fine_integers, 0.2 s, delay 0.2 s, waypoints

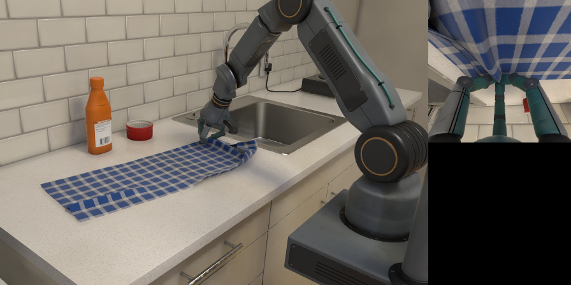R 658 -118 930, 40 -7 -91, 61 76 21, 3, tips 0 -11 144, 7 6 143, -7 4 143. Camera -139 882 1412, 56 -74 -36, -78 -62 5
65849,-11815,92996,9519,25528,1025,265,0,-1118,14403,661,551,14294,-691,440,14278

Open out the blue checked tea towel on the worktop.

65584,-10570,94429,9532,25586,1020,0,0,-394,14016,-165,-91,13706,147,-150,13685
